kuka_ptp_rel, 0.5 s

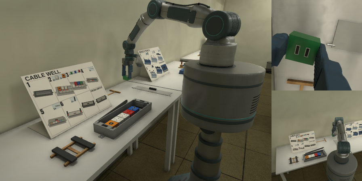R joints 6 71 62 0 47 -101, 729 -78 88, 0 0 -100, -100 -9 0, 49. Torso joints 296. Base. Camera -299 871 469, 67 -66 -34, -70 -71 0

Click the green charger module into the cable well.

PTP_REL {A1 -3.94, A2 -9.57, A3 23.03, A4 -0.41, A5 -13.58, A6 2.53}
GRIP(36.2)
